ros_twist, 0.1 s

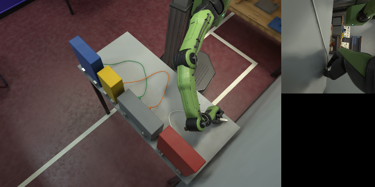R 409 -547 14, 74 28 -62, -37 93 -2, 1, tips 15 35 124, 16 59 125, 7 44 68, -10 40 59. Camera 293 -1042 1029, -27 34 -90, 82 57 -3

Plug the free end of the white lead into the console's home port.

twist: {linear: {x: 0.000, y: -0.002, z: 0.009}, angular: {x: 0.00, y: 0.00, z: 0.00}}
gripper: {position: 0.000}
thumb: {thumb_x: 0.002, thumb_y: 0.045, thumb_z: -0.018}
index: {index_x: 0.006, index_y: -0.033, index_z: -0.012}
middle: {middle_x: 0.000, middle_y: 0.001, middle_z: -0.018}
ring: {ring_x: 0.000, ring_y: 0.003, ring_z: -0.009}
